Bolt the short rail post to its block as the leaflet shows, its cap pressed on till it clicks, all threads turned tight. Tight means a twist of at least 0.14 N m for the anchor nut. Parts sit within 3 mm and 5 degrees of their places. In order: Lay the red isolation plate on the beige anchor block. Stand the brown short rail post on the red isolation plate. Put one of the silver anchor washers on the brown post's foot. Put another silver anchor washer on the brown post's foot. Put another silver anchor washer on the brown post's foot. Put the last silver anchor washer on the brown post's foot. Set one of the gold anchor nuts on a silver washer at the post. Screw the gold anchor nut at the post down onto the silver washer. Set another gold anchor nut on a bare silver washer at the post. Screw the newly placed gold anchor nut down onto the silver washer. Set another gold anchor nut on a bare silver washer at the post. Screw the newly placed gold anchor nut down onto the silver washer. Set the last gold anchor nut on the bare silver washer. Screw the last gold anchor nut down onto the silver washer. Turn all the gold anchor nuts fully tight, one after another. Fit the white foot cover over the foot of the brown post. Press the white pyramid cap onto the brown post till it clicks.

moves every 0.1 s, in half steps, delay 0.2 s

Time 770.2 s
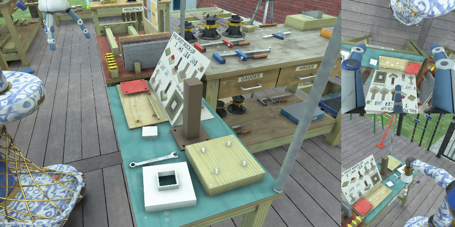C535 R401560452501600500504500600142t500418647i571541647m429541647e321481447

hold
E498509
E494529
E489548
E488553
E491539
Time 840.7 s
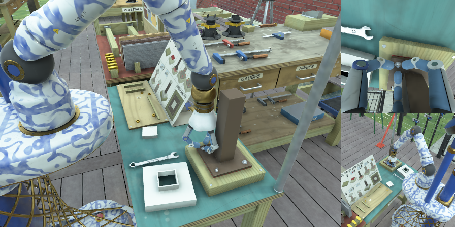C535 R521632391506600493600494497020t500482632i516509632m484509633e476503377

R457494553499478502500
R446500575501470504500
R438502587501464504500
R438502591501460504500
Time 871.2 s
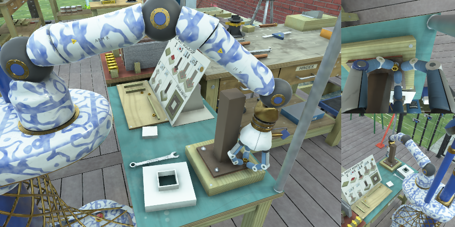C535 R551634373489599500467496406017t500481633i512509632m486508633e490531386

R491498528504478508500t500500501
R480498523506480513500t500499500m501496499
R474498508501494517500m502494498
R474500489494508517500
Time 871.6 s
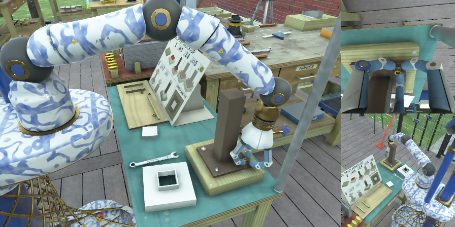C535 R552635377489599501475498403019t500484633i514508633m485513634e490531387

R480502479493514515500m500499500
R489504471494516506500i493500498
R506506475496514492500i492500498
R520504484498510480500i495501499
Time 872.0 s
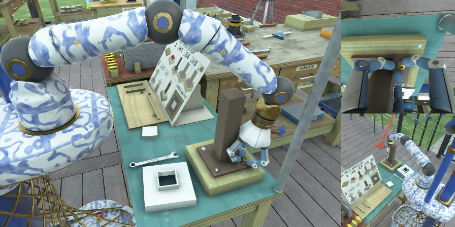C535 R548634376479598499474494403020t500483632i520507633m486508632e491533387

R528504490501508479500t500502500i499501500
R528504503503506484500i501501501
R518502516503494492500t500503500i502500501
R504500527502482501500
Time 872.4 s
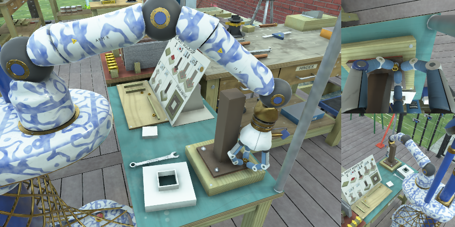C535 R551635374489599500467496406017t500481633i512508632m486508633e490531386

R491498528504478508500
R480498523506480513500m501496499
R475498506501492517500t500499500m502494498
R474500489494506519500
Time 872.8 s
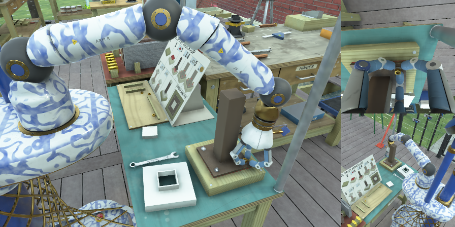C535 R552635377489599501475498403019t500484632i514508632m484513634e490531387

R480502479491516514500m500499500
R489504471492518506500i493502499
R503506473496514492500i492503499m500501500
R519504481500510481500i494503499
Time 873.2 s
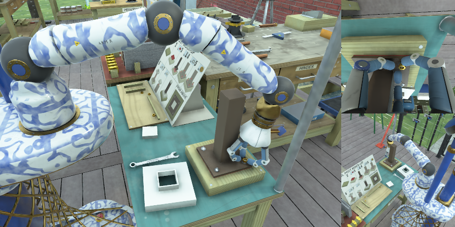C535 R549634376479598499475494403020t500483633i521504633m486508632e491534387

R528504490501508477500t500502500i498502500
R529504501502506482500i500501500
R518502516503494492500t500504500i502500501
R504500527503482503500
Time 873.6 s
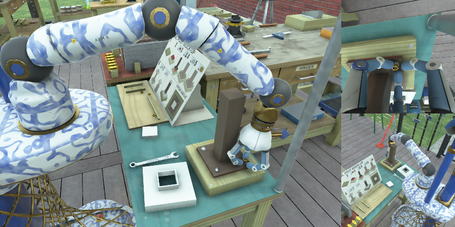C535 R551634373489599500467496406018t500481633i512509632m486508632e490530386

R491498528505478510500t500500501
R482498523506480513500t500499500
R485500514504486508500i501499500m502494498
Ri500499500m502496499
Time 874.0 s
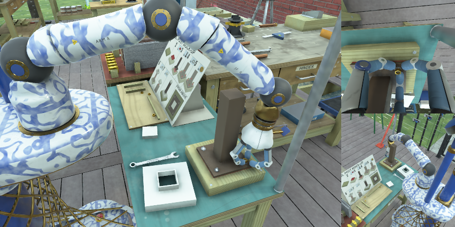C535 R552635377489599501475499403019t500485633i514509633m485514634e490531387

Rm500499500
Ri497499499
hold
R494502498499502504500
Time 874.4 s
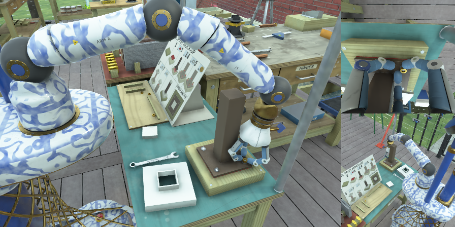C535 R551634379486599502481499402018t500484633i516508633m486508632e490531387

R484500491496508511500i497500499
R478500482493514515500i496501500
R484502473490518511500i495502500
R494504468491516501500i492506500
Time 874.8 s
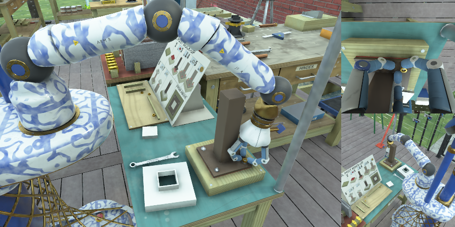C535 R550634378483599501479498402018t500484633i518504633m486508633e490532387

R506504468496512488500i491511500
R515502475500510481500i491514501
R523502493503510480500i496507500
R525504506503504486500i501501501
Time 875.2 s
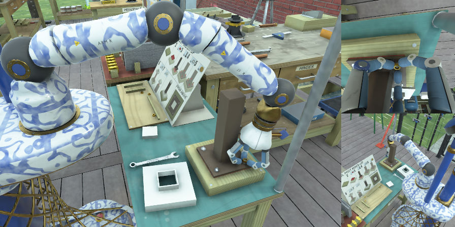C535 R550634374484599499469494405018t500480634i513506632m486508633e490531387

R512502521501490496500t500503499i503499501
R499498529503480503500
R487498527505476510500
R478500516504484514500t500499500m501495499
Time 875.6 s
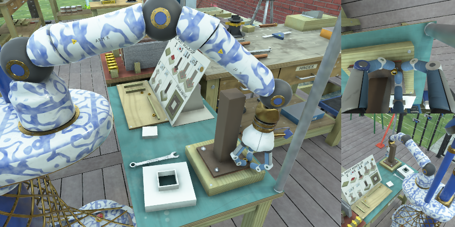C535 R553635374492600500468498405017t500484632i513509632m485511633e490531387

R475500500499498516500m502494498
R475500485494510517500m501498499
R483504475492516512500i495501499
R492506472493516502500i492503498m500501500
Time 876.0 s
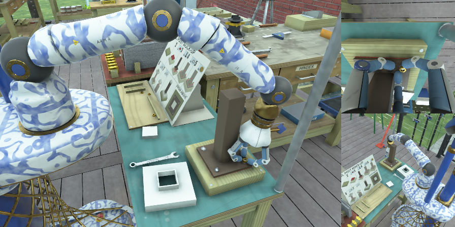C535 R550634378483599501479497402020t500484632i519507633m485508633e490532387

R509506478497512489500i493501499
R522504484500510481500i497501500
R528504492503508480500t500502500i500500501
R523504506503504486500t500503500
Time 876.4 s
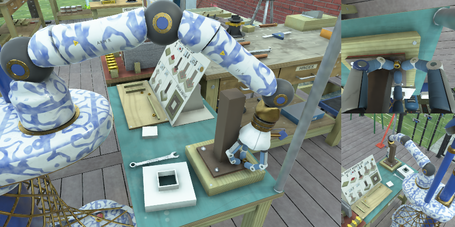C535 R549634374482598499470494405018t500481632i514508632m486508632e490533387

R512500521502490494500t500503500i502500500
R501498530503480503500
R487498527505476510500t500500501
R477500518504484514500t500499500m501495499
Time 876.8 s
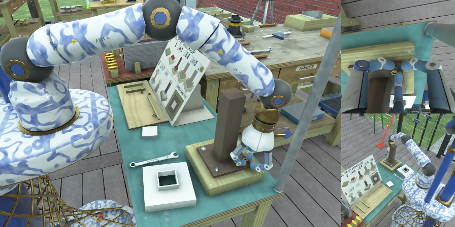C535 R553635374492600501468498405017t500484632i513508632m485511633e490530387

R474498502499498516500m502494498
R475500485494510517500m501498499
R483504475492516512500i494500499
R492506472492516504500i492500499
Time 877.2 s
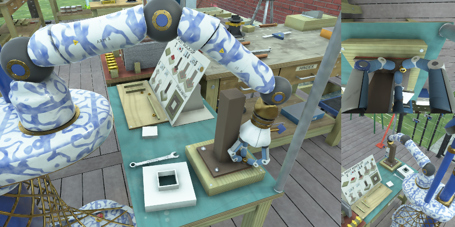C535 R550634378484599501479497402020t500484633i519508633m486509633e490532387

R510504476497512489500i493501500
R522502484501510479500
R530502493501508479500t500503499i499501500
R525504508503502486500i501500500
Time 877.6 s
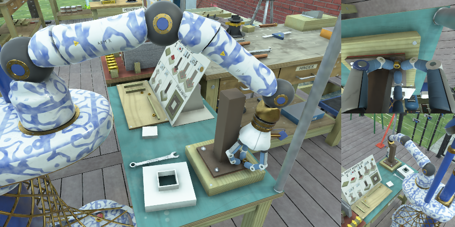C535 R549635374482598499469494405018t500481633i513507632m486508632e490533387

R511502523504490495500t500504499i502500500
R499498527503480503500
R487498527505478510500t500500501
R479498518504484514500m501495499
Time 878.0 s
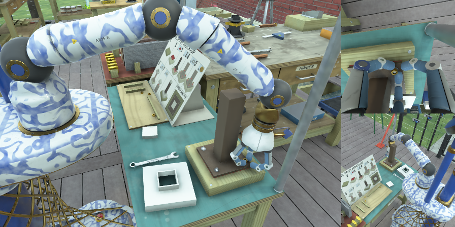C535 R553635374492600501468498405017t500484632i513508632m485511633e490530386

R474498502498498518500i501500501m502494499
R475500485494510517500t500499500i499500500m501498500
R483504475492516512500m501500500
R492506472493516502500i493501499m500501500
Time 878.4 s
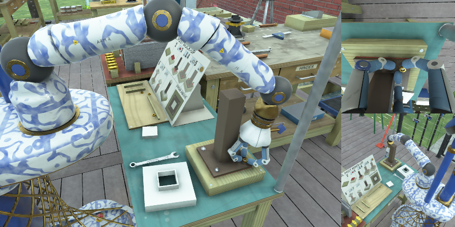C535 R550634378483599501479497402019t500484633i519507634m486508633e490532387

R509506478497512489500i494501499
R522504484501510479500i496502500
R530504493501508479500i499501500
R526504504503502486500t500503500i501500500
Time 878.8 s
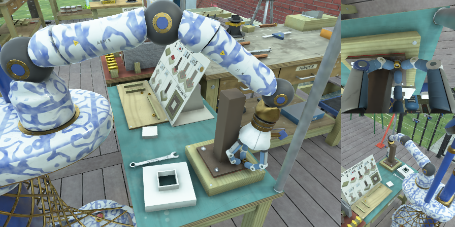C535 R548634374482598499469494405018t500482632i515507632m486508633e490533387

R512502521503490497500
R499500527503482503500
R489500528505478510500
R479498518504482514500t500499500m501495499
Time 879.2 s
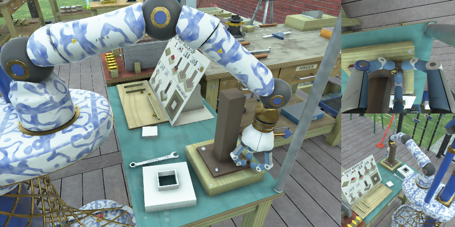C535 R553635374492600501469498405018t500484633i514508632m485511633e490530387

R474498502499498516500m502494498
R475500486494510517500i499500500m501497499
R481504475492516512500m500499500
R492506472492516504500i491504499
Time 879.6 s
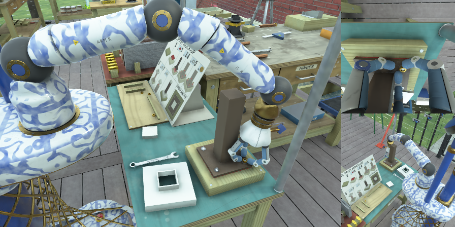C535 R550634378482598501478497403020t500483633i521506633m486508632e490533387

R509506478497514489500i493502499m500501500e498488487
R522504484501510479500i496502500e494474485
R530504493503508480500t500502499i499500500
R525504506503502486500t500504499i502500501
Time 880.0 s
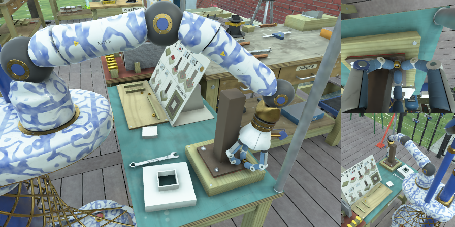C535 R549635374482598499469493405018t500481633i513508632m486508632e490533386

R512502521502490494500
R499498529503480503500
R487498527505478510500
R479500518504484514500t500499500i502499500m501495499
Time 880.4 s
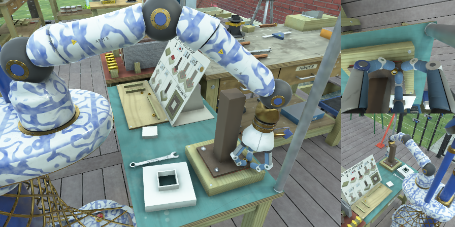C535 R553635374492600501469498405017t500484632i513509632m486511633e490530386

R474500502499498516500m502494498
R475500487494510517500i500499500m501497499
R482504477492516512500i496500500m500499500
R494506473492516504500i492502499
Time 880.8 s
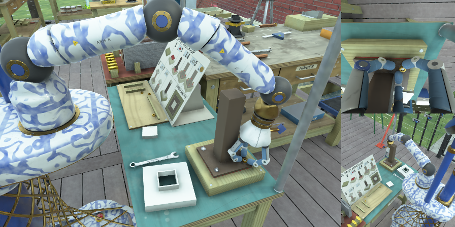C535 R550634378484599501478497402020t500484632i519508633m486509632e490532386

R510506476497512489500i494501500
R522504484501508479500i496502500
R527504494503508480500i499501500
R523504506503504486500t500503500i501501500
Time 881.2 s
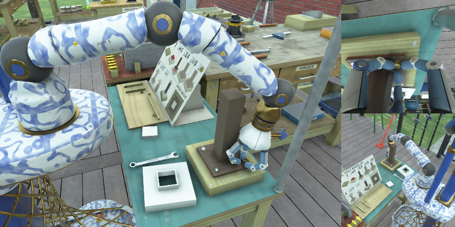C535 R549634374482598499469493405018t500482632i514507632m486508632e490533386

R512502521502492494500
R499500529503480503500
R487500527505476510500
R482500522506480513500m501495499
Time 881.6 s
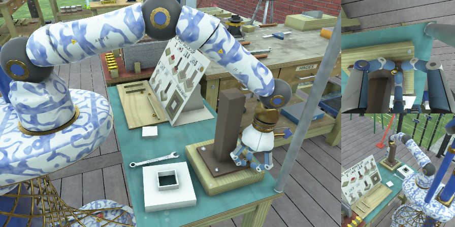C535 R553635374492600500468498405018t500484632i514508632m485511633e490530386

R487500513m501494499
hold
Rm500499500
Ri498500501
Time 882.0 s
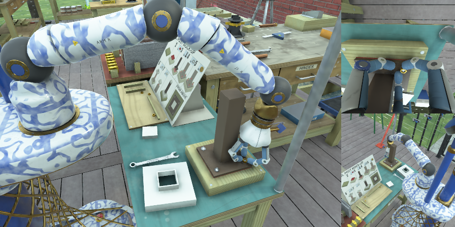C535 R551635379486599502481499402018t500484632i516508632m486509633e490531386

Rm500501500
R489500494498504506500i497500501
R479502487493510515500
R480504479491516514500
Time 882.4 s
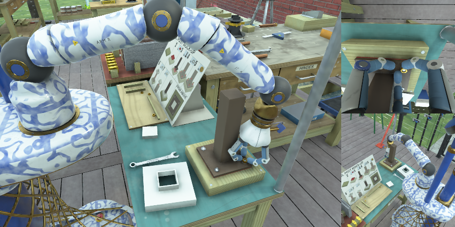C535 R551634379486599502481499402017t500484632i516508633m486508633e490531386

R486506472491518509500i493505499
R497506470494514498500i491509500
R509506473499510485500i490511500
R521506488501510479500t500501500
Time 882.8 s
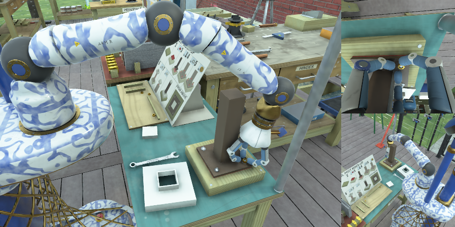C535 R549634376479598499472493404020t500484632i521499632m486508633e491534387

R526506498503508480500i501500500
R522504511504498489500t500503500
R509500524503486499500i503499500
R495498528504478508500i503499501
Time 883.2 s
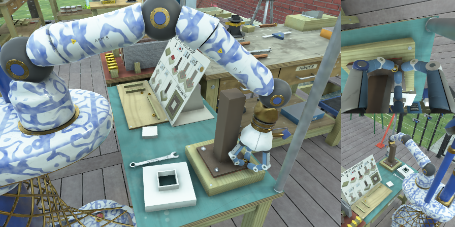C535 R552635374491600500466497406017t500483632i512510632m486508633e490530386

R484498524506478513500
R475498511503490516500t500499500m502494498
R473500493496504518500m502495498
R479502480491512516500m501498499
